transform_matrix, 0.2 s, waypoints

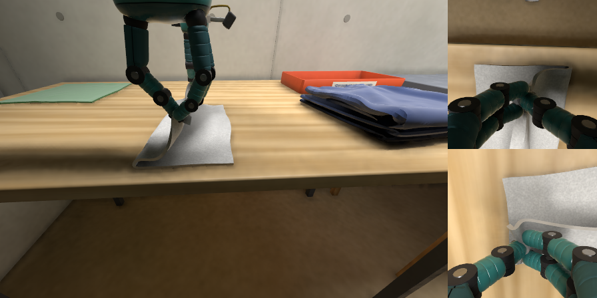R 627 65 83, 11 4 -99, -99 -7 -11, 0, tips 0 -5 145, 12 8 145, -12 7 147. L 397 58 86, 0 1 -100, -4 100 1, 0, tips 0 6 144, 12 -2 146, -12 -6 144. Base. Head 0 32. Camera 188 0 154, 85 0 -53, 0 -100 0
right matrix: 0.076 -0.991 0.111 0.627 -0.996 -0.071 0.044 0.065 -0.036 -0.114 -0.993 0.083; gripper: 0.000; thumb: 0.000 -0.005 0.145; index: 0.012 0.008 0.145; middle: -0.012 0.007 0.147
left matrix: -0.999 -0.041 -0.005 0.397 -0.041 0.999 0.006 0.058 0.005 0.006 -1.000 0.086; gripper: 0.000; thumb: 0.000 0.006 0.144; index: 0.012 -0.002 0.146; middle: -0.012 -0.006 0.144
base: 0.000 0.000 0.000
head: 0.001 0.559

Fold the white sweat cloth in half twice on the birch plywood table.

right matrix: 0.084 -0.993 0.084 0.627 -0.996 -0.082 0.024 0.056 -0.017 -0.086 -0.996 0.070; thumb: 0.000 0.024 0.125; index: 0.012 -0.014 0.134; middle: -0.012 -0.020 0.133
left matrix: -0.999 -0.048 -0.005 0.396 -0.048 0.999 0.005 0.045 0.005 0.006 -1.000 0.071; thumb: 0.000 -0.020 0.126; index: 0.012 0.020 0.133; middle: -0.012 0.013 0.134
